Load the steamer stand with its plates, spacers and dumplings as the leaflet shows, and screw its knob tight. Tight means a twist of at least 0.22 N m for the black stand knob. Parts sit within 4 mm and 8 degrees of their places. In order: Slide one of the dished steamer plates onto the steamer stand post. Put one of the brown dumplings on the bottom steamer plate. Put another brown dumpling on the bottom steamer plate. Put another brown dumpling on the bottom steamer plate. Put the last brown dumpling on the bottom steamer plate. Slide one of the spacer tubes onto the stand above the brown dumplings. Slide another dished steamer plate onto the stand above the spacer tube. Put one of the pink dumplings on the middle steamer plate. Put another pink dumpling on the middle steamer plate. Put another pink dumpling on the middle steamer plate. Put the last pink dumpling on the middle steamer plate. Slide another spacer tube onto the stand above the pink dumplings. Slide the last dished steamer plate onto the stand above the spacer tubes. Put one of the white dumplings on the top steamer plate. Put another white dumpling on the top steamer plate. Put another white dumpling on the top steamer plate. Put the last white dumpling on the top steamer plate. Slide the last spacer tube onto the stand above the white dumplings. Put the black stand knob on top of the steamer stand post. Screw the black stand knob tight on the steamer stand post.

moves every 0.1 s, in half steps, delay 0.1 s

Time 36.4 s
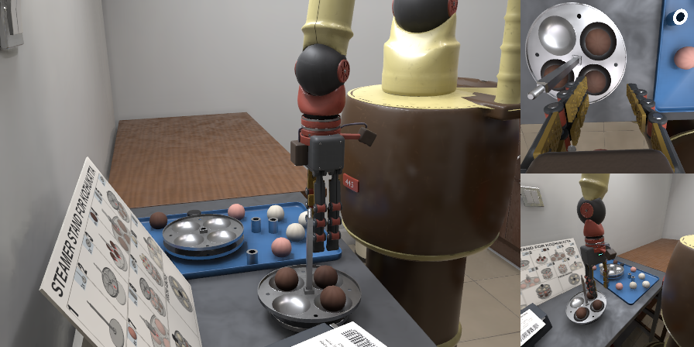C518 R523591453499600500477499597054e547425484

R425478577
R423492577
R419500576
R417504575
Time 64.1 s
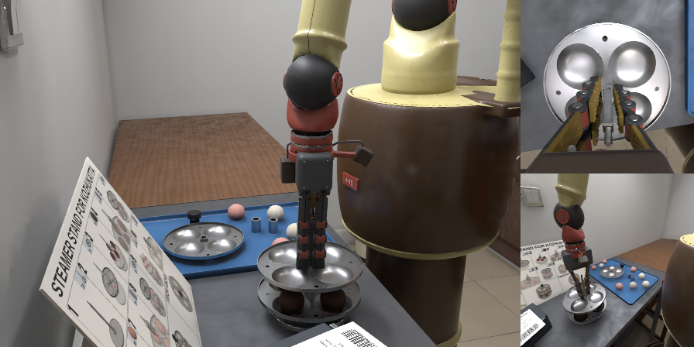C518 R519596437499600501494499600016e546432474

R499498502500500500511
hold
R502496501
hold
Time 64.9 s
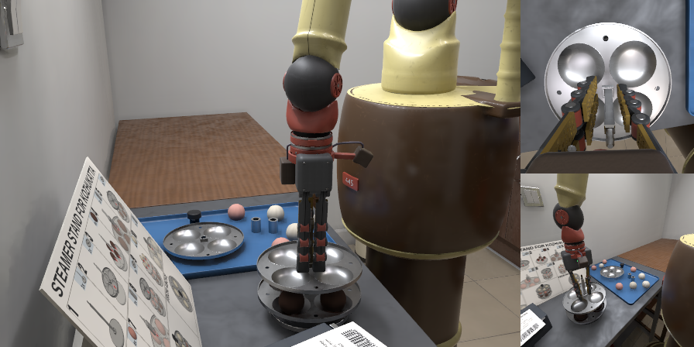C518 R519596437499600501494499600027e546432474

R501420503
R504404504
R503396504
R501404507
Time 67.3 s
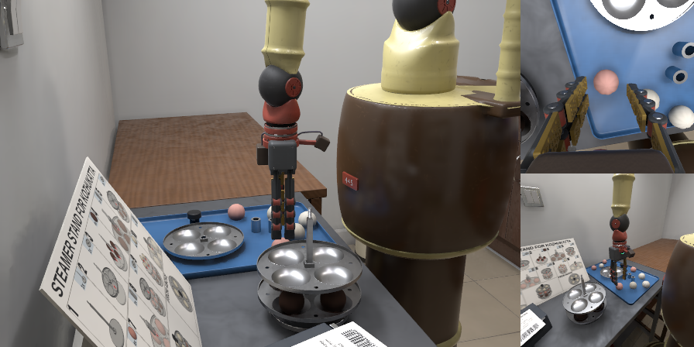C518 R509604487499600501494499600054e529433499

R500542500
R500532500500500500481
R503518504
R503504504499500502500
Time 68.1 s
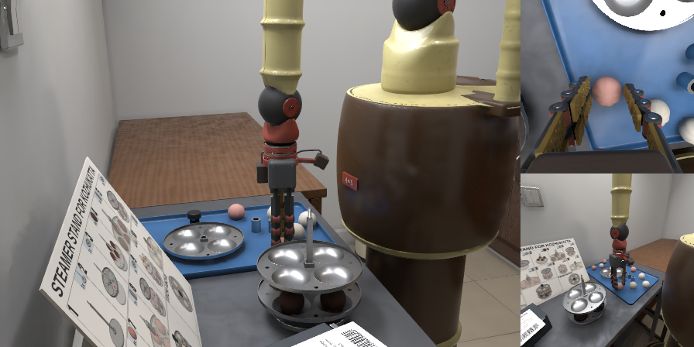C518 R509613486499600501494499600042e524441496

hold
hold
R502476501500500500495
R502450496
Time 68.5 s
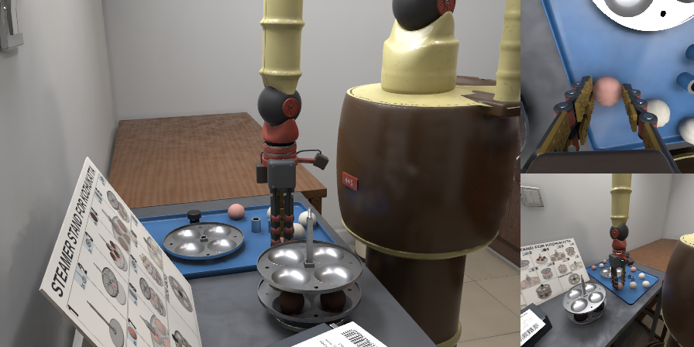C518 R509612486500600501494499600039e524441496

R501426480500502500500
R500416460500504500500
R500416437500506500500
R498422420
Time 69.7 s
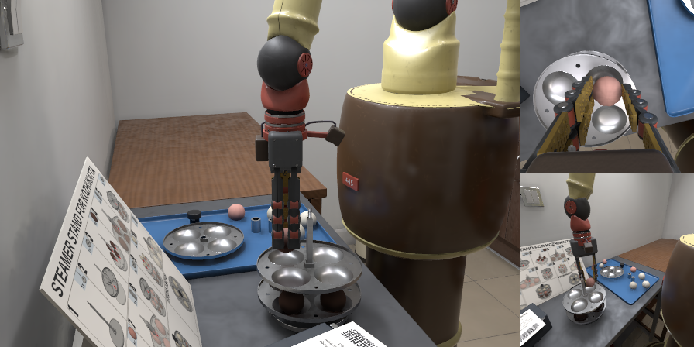C518 R510591445500600502503498600039e542427482

R501514503
hold
hold
R502502501
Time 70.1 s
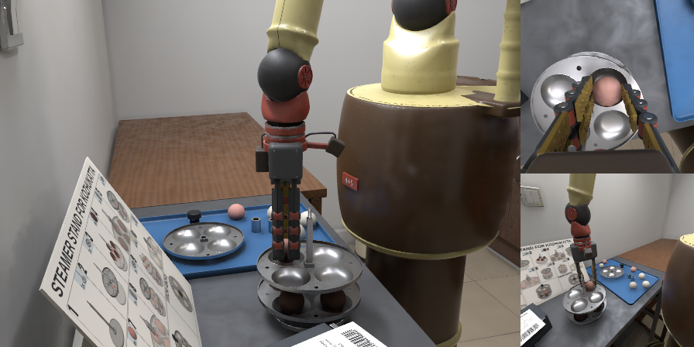C518 R510594445500600501503499600039e540430480

R502504501500500500515
R502502501500500500509
hold
hold
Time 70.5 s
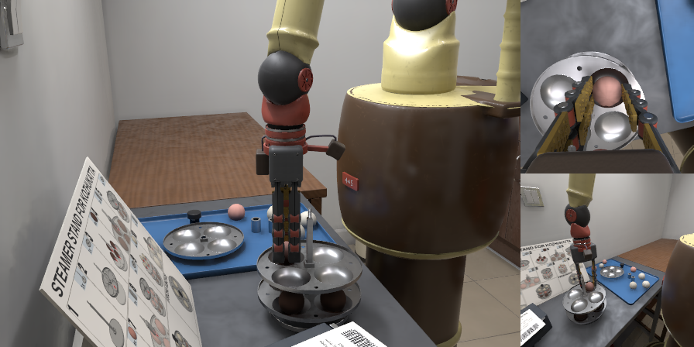C518 R510595445500600501503499600039e540431479

hold
hold
R501494503
R501474503
R498452504500500500506
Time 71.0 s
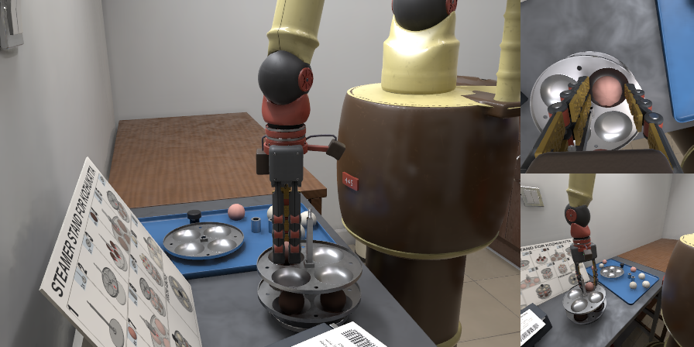C518 R510595445500600501503499600048e540431479

R495432520
R489426544
R482438571500498500500
R474458592
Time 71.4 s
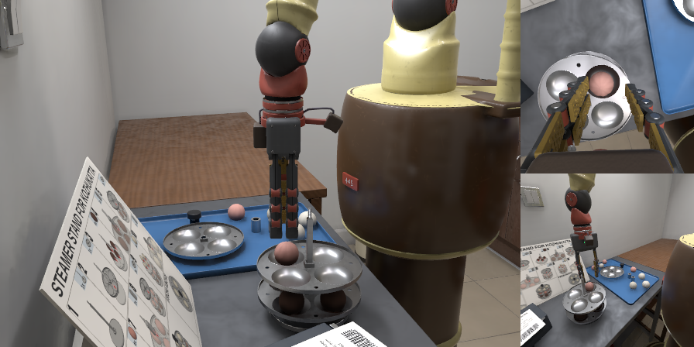C518 R508583449499600501503499600052e544422487

R472482605500498500500
R473498607500496500500
R474510608
R475516606503498499500
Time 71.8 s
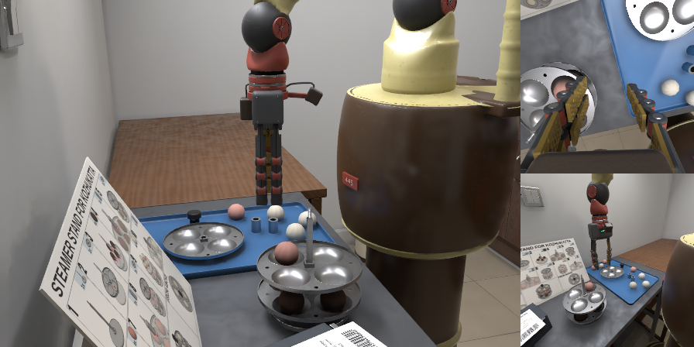C518 R502578469499600499500501600054e543416500

R477518607504498500500
R475518606504496502500
R474518605
R473520607502498501500
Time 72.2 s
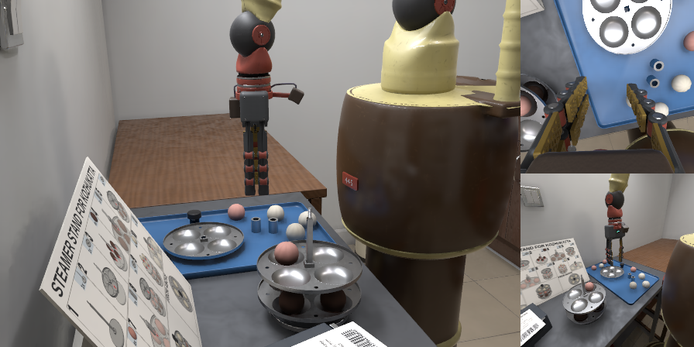C518 R497581491500600500498500600054e537417511

R472520609502498501500
R470522608502498501500
R470530604502498501500
R472538600504496502500
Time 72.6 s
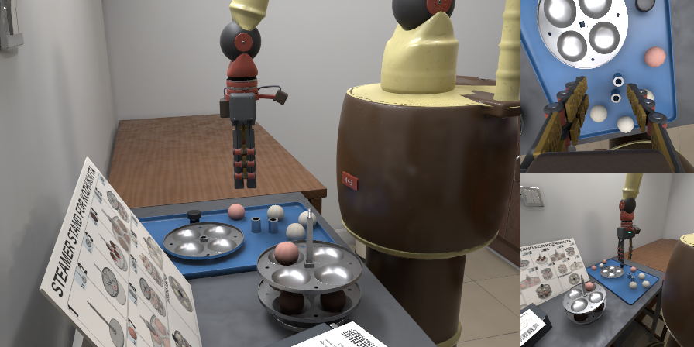C518 R490586513500600499497501600054e530420523

R479554590
R483562574502498501500
R490560546502498501500
R495548522
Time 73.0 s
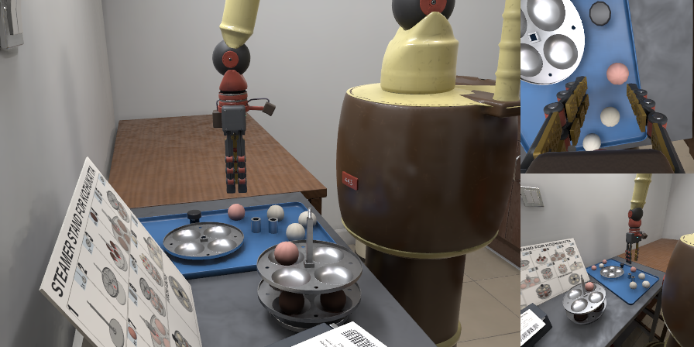C518 R485597531500600500495500600054e520429534

R501528507
hold
hold
hold
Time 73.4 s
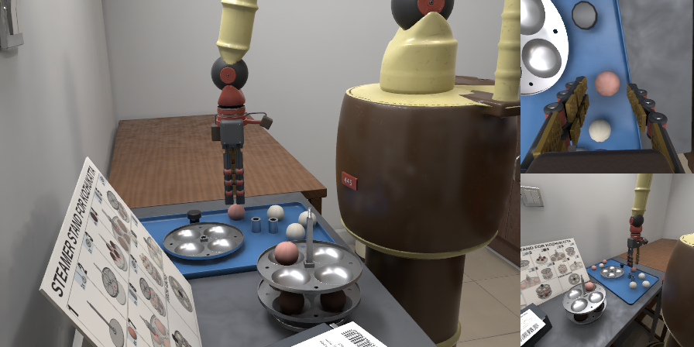C518 R484604534500600500494500600054e515435535

hold
hold
R503500499
hold
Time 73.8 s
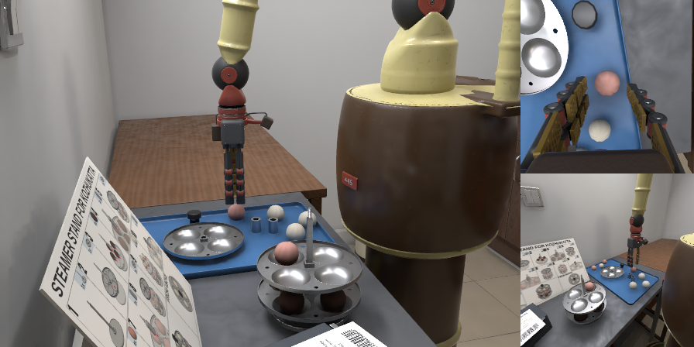C518 R484604534499600501494499600054e515435535

R503498499
hold
hold
R502516501
R502534501
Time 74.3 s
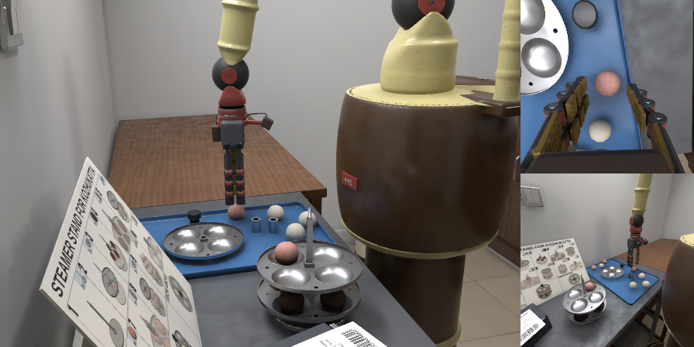C518 R484604534499600501494499600054e515435535

R504540502
R502532501500500500482
R504518502
R503506499
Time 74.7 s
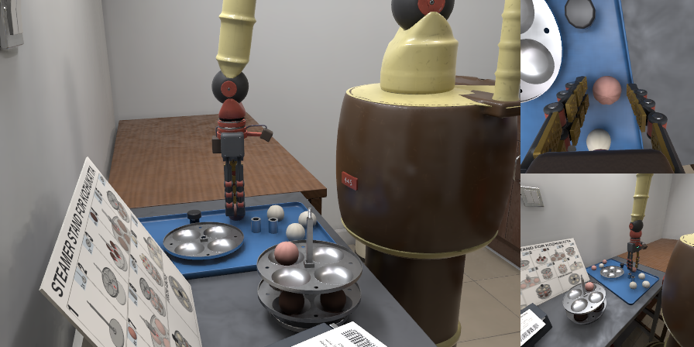C518 R484612534500600501494499600054e511441535

hold
hold
R502496501
hold
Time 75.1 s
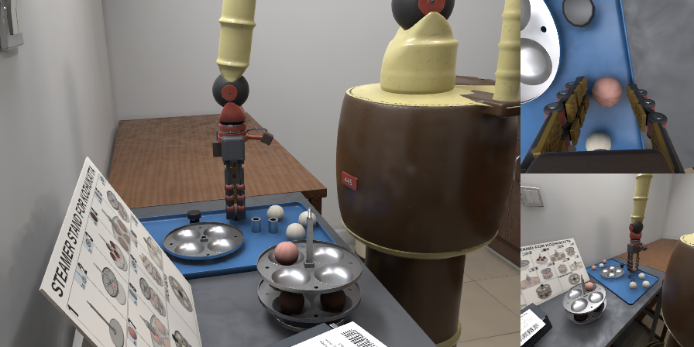C518 R484613534500600501494499600053e510442535

hold
hold
R503496499500500500495
R503496499500500500495
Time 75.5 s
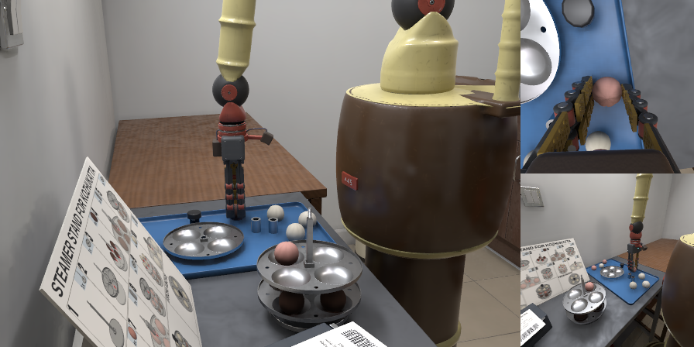C518 R484613535500600501494499600039e510442535

hold
hold
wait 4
R503472499
R504448493
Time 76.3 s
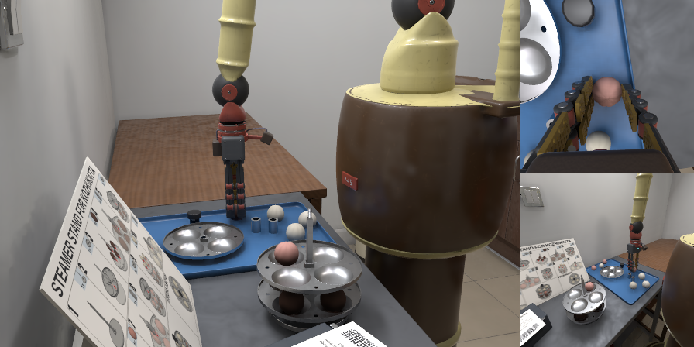C518 R484612534500600501494499600039e510442535

R510428471500498500500
R521422450500496500500
R524428427500494500500
R527444411500494500500
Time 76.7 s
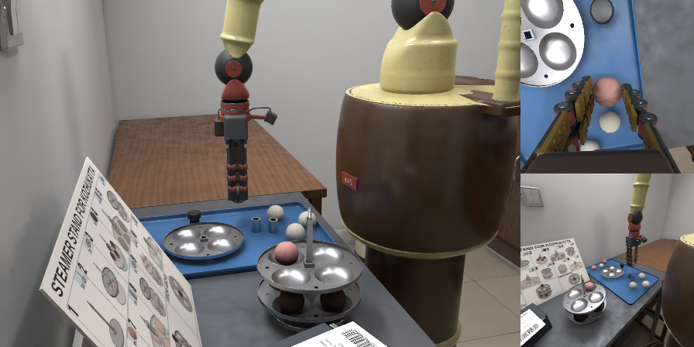C518 R486598527499600501493499600039e519431531

R531458404501494498500
R534466401499494497500
R534470401496494498500
R538474403
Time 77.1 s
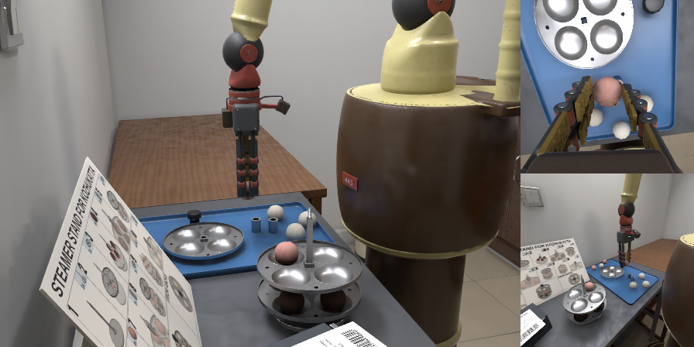C518 R493589507499600502489498599039e528423519

R543478405498496499500
R548480405498494499500
R552482405498494499500
R558480408496494498500
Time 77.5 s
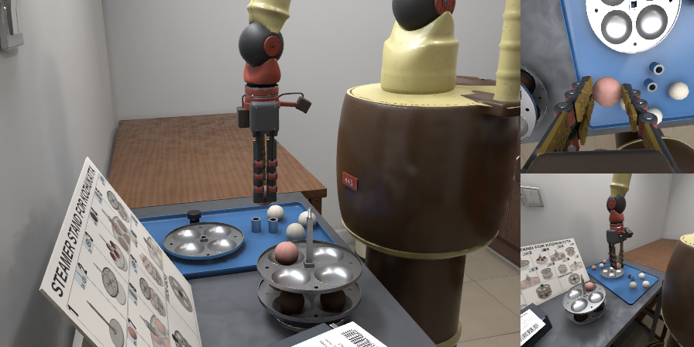C518 R502585486498600502485498599039e537420507

R564478414496494498500
R567476417496494498500
R568482418498494499500
R568490418
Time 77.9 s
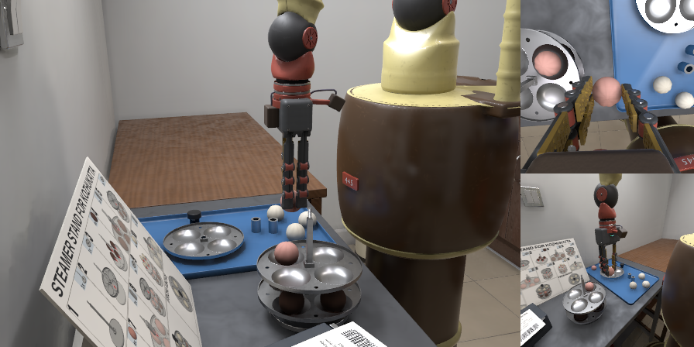C518 R515581468498600501481498598039e547417498

R558508413499496497500
R542526412497494496500
R526544430
R512552454
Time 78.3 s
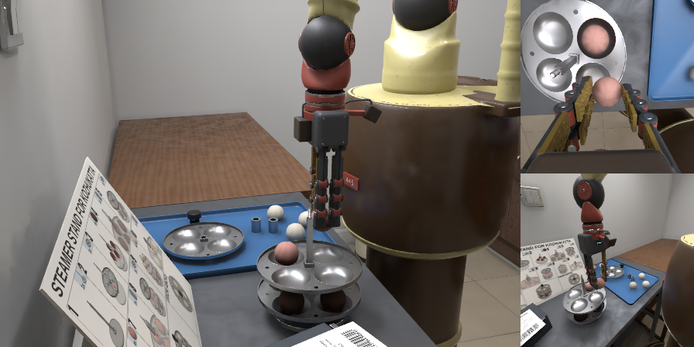C518 R526584450499600502477498597039e553419487

R505548480
R502534496
R503516504
R503504504
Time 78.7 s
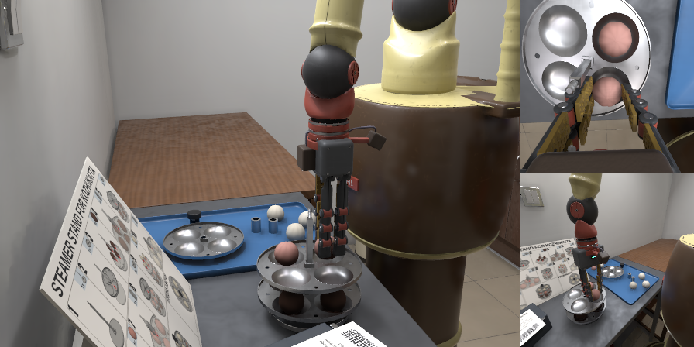C518 R527593445499600501477499597039e550427479

hold
hold
hold
hold
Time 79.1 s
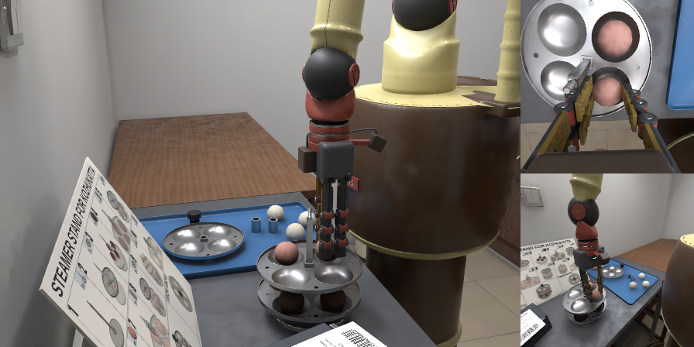C518 R527594445499600501477499597039e550428478

R500496504
R499496506
hold
R501498503
hold
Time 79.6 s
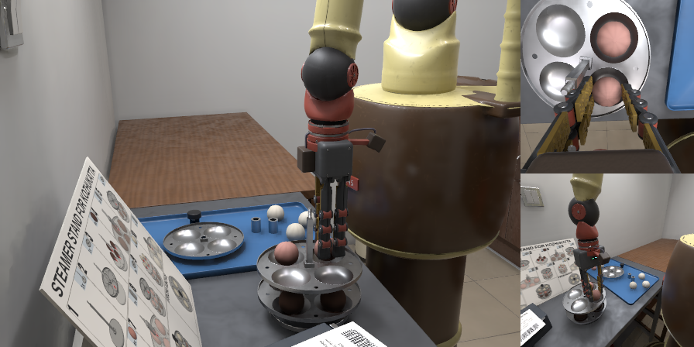C518 R527594446499600501477499597039e550428479

hold
R501500503
R500504504500500500515
R498502504500500500509
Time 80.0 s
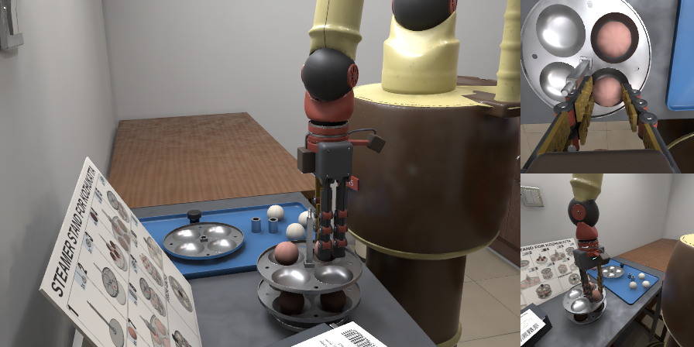C518 R527594446499600501477499597039e550428478

R499498502
hold
hold
hold
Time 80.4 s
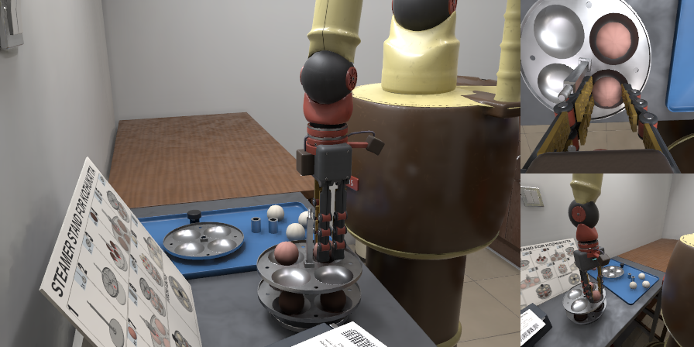C518 R526595446499600501477499597040e549429478

hold
hold
R501494503
R501474503
R499448506499500502506
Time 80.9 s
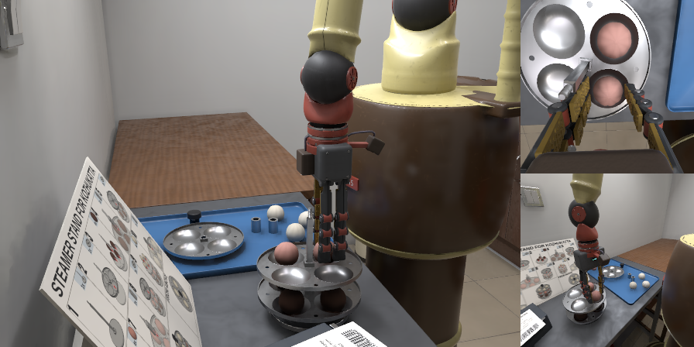C518 R526595446499600501477499597048e549428478

R494424521
R486414542500500500500
R462428562
R436452573
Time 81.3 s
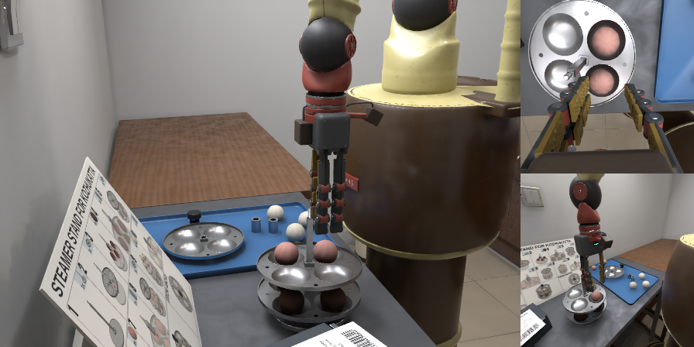C518 R525581450498600500477499597049e554418488

R417480570
R408500563
R401512558
R400514555
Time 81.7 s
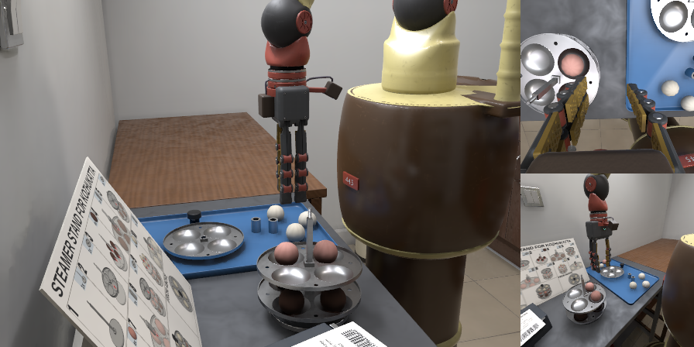C518 R509576463500600500477500597054e547415498

R401514553
R400514552
R397516553
R397518553
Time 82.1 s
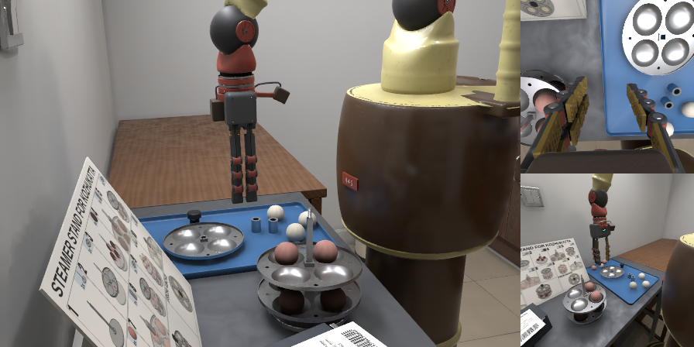C518 R488579474500600500477500597054e534420503

R398518551
R400516551
R402514551
R403514554
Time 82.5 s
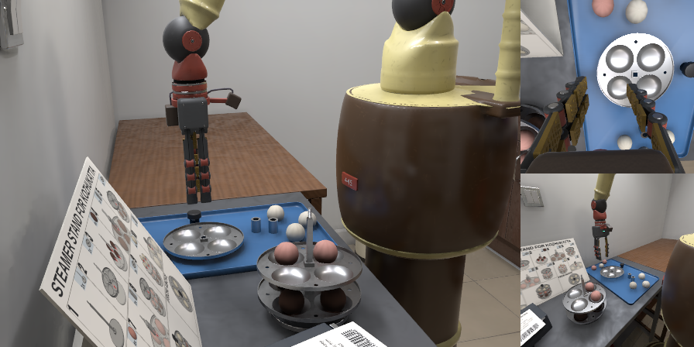C518 R466583484500600500477500597054e521427507

R402516556
R404520557
R406526553
R408536550
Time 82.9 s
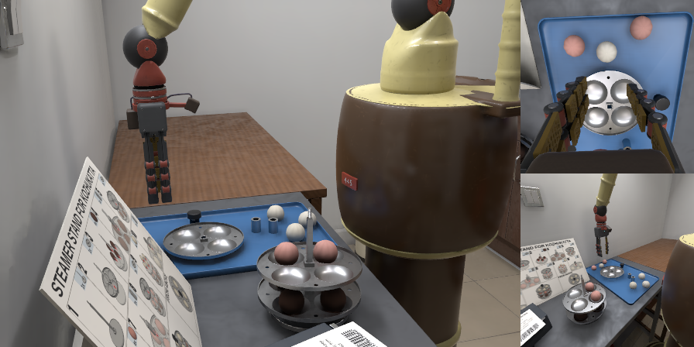C518 R445587495500600501477499597054e509436513

R417550545
R429560538
R454560524
R479550514
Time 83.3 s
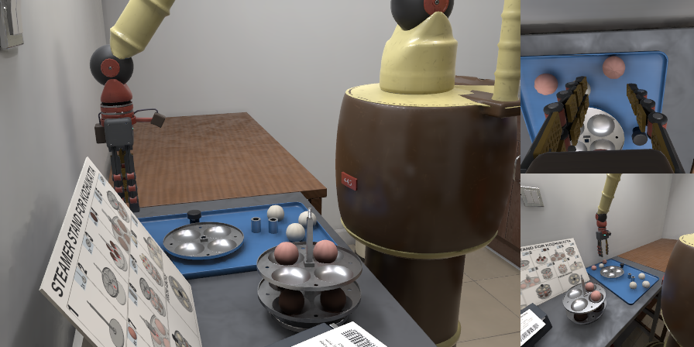C518 R427597504500600501477499597054e497450518

R497528505
hold
hold
hold
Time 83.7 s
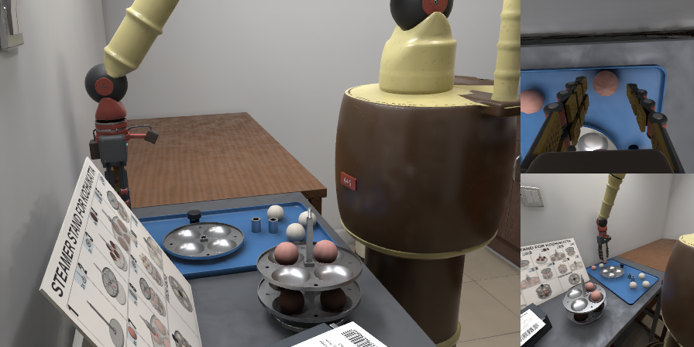C518 R424604506499600501477499597054e494456519

hold
hold
R503498499
R504498497
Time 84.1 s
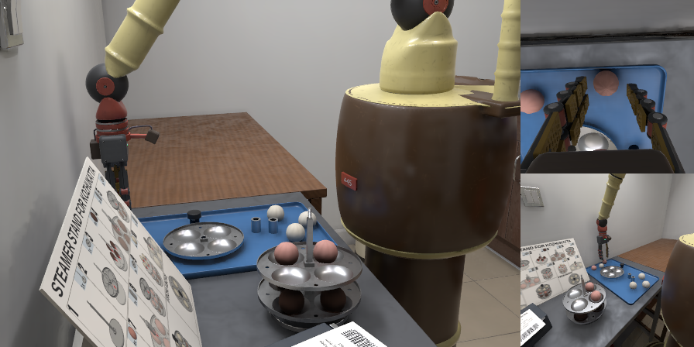C518 R424604505499600501477499597054e494457518

hold
hold
hold
R503514499
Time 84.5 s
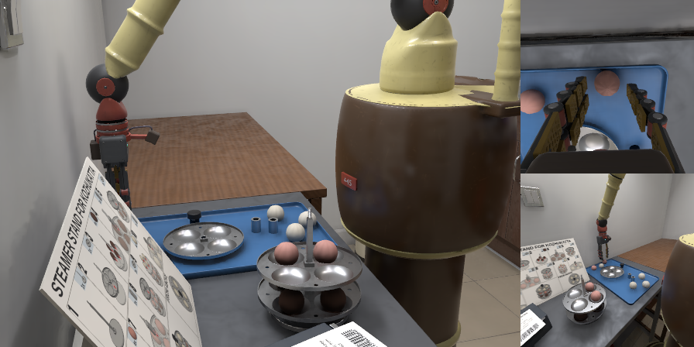C518 R424604505499600501477499597054e494457518

R503532499
R502540501
R501534503500500500482
R502518501
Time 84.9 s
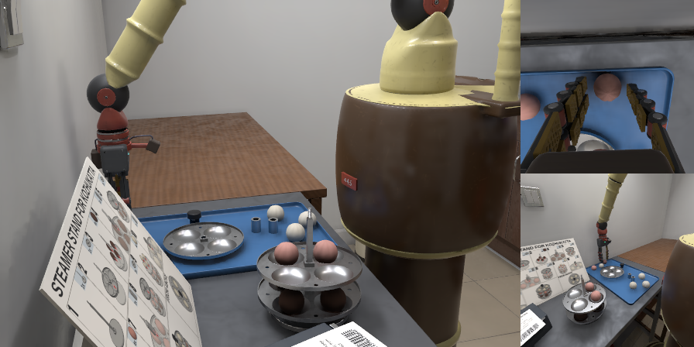C518 R424610505499600501477499597054e492461518

hold
hold
R504496502
hold
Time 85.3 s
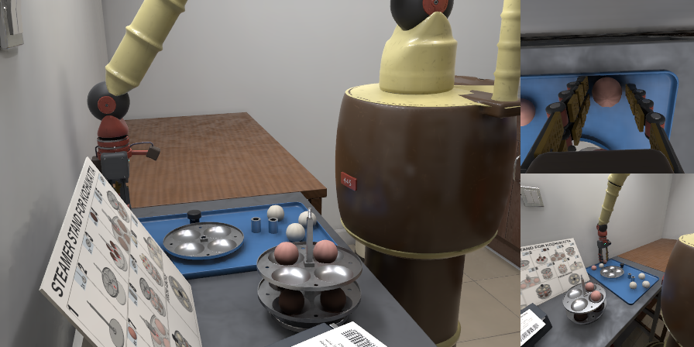C518 R424613505499600501477499597047e492463518

hold
R503498499500500500495
hold
hold
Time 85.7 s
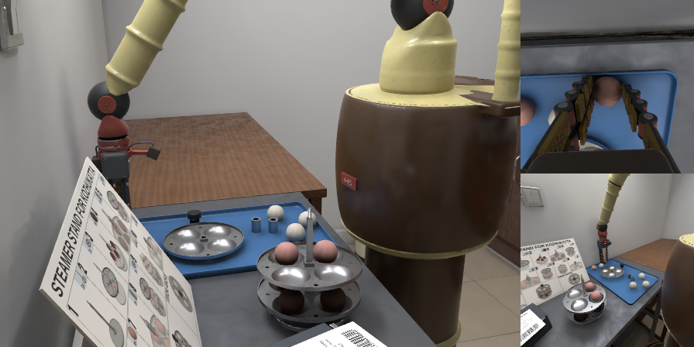C518 R424613505499600501477499597039e492463518

R506476501
R514454498
R535438484
R565440468500498500500
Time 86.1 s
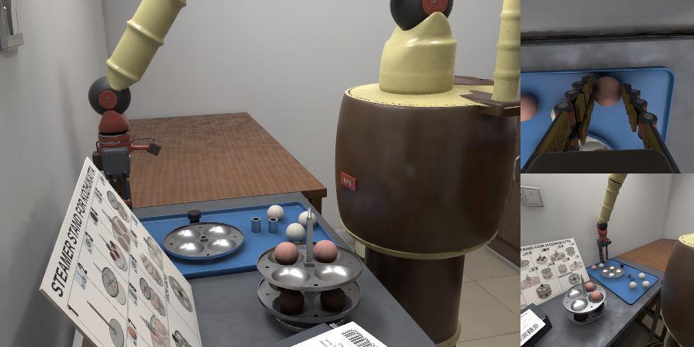C518 R425609505499600501477499597038e493459518

R582442458
R587444457501498498500
R590448456499498497500
R594452456499498497500
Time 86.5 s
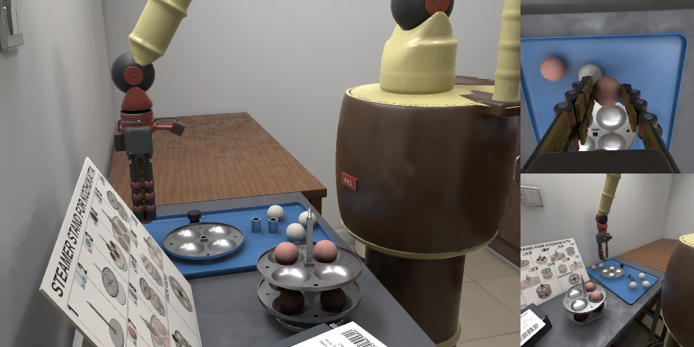C518 R440597497498600501476499597038e504444514

R595456458499498497500
R597458459
R596462457499498497500
R599470456
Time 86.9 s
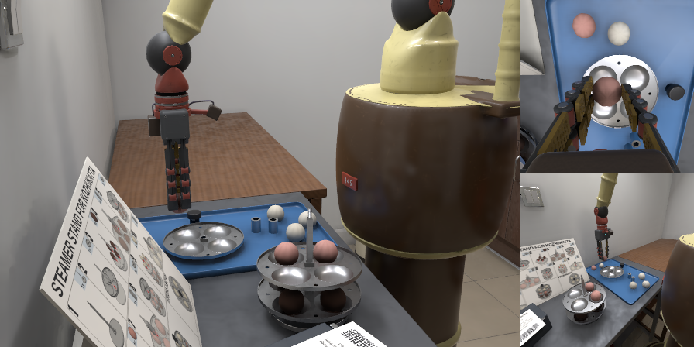C518 R460588488498600501475499597038e517431509

R601480455499498497500
R605488457
R607492458499498497500
R606492459498496499500
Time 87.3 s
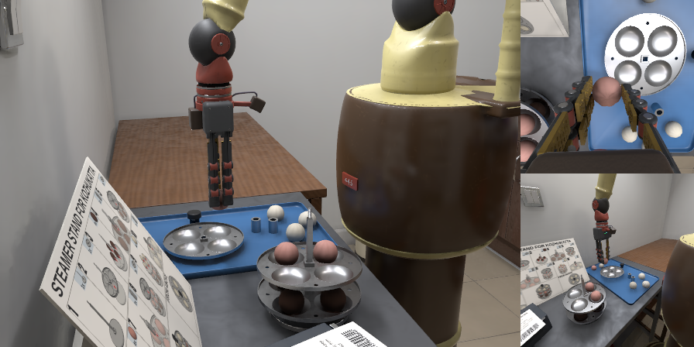C518 R482584479499600501474499596038e529424504

R605492461
R606490459
R603486456499498497500
R600484449
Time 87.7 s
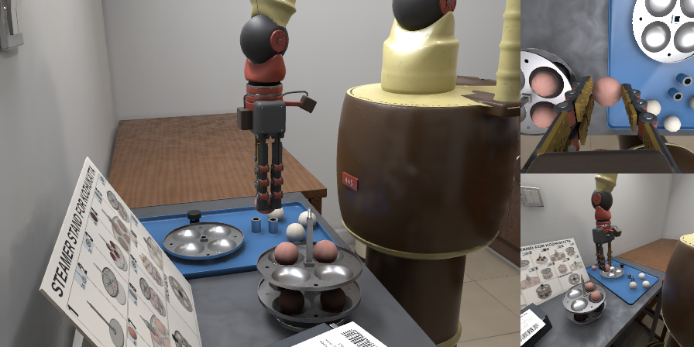C518 R504582470498600501472499596038e542419499

R590484438499498497500
R579486428499498497500
R559494413499498497500
R538504403
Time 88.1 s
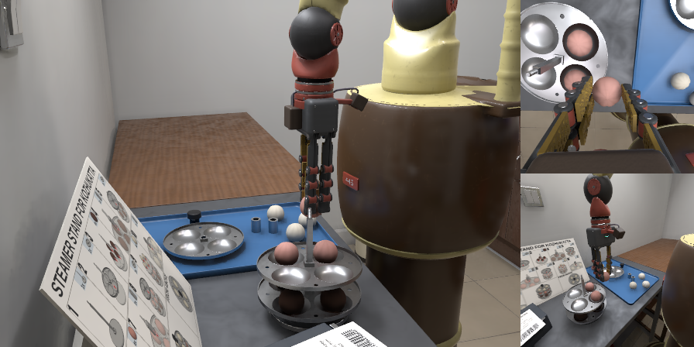C518 R524579457498600501470498596038e554416492

R518518397499498497500
R504532399
R495546421496498498500
R492552449
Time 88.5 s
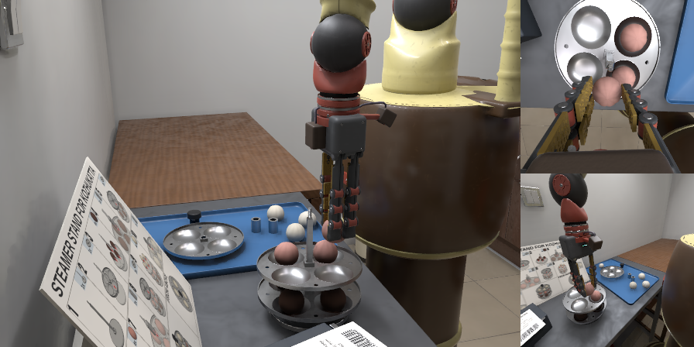C518 R529583436499600502469497595038e555422479

R493546479
R496532494
R498516499
hold
